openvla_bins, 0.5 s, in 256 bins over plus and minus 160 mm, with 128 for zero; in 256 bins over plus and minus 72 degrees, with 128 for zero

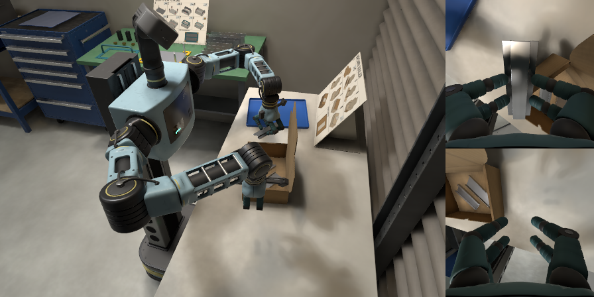R 96 147 887, 9 54 84, -12 84 -53, 36, tips 18 -26 131, 19 26 131, -19 26 131, -19 -26 131. L 191 -71 1229, 6 73 68, 59 52 -62, 29, tips 19 22 110, 19 -23 110, -19 -23 110, -19 22 110. Base. Camera 1687, -6 -74 -67

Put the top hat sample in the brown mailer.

128 128 128 128 128 128 80 128 128 128 128 128 128 128 128 128 128 128 128 117 202 49 128 125 126 32 128 128 128 128 128 128 128 128 128 128 128 128 128 128 128
